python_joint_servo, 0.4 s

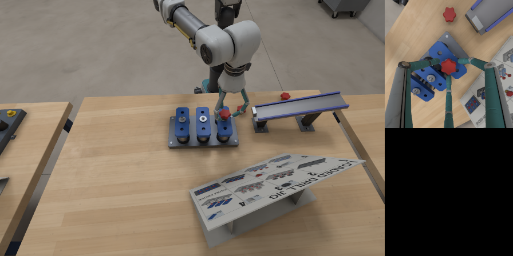R joints 85 35 -83 50 -96 90 -168, 695 -276 140, 0 0 -100, 100 4 0, 55, tips 0 -34 199, 29 17 199, -29 17 199. Torso joints 428. Base. Camera 1067 -494 679, -53 12 -84, 26 96 -3
arm.servo_j([1.483, 0.607, -1.451, 0.866, -1.673, 1.567, -2.929])
arm.gripper.move(0.055)
arm.move_thumb(0.000, -0.034, 0.199)
arm.move_index(0.029, 0.017, 0.199)
arm.move_middle(-0.029, 0.017, 0.199)
torso.move(0.428)
base.move(0.000, 0.000, 0.000)

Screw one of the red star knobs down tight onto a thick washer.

arm.servo_j([1.477, 0.607, -1.440, 0.867, -1.680, 1.567, -2.358])
arm.gripper.move(0.041)
arm.move_thumb(0.000, -0.030, 0.199)
arm.move_index(0.024, 0.014, 0.199)
arm.move_middle(-0.025, 0.014, 0.199)
